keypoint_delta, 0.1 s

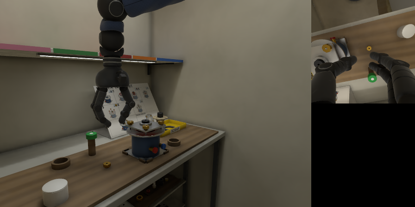R -141 162 612, 0 100 0, -85 0 -53, 32, tips 0 -28 176, 15 27 178, -15 27 177. Base. Camera 344, 0 17 99, 100 -1 0

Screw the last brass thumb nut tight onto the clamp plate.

R481528492489501518509501483t500500500i500500500m500500500 B500500500
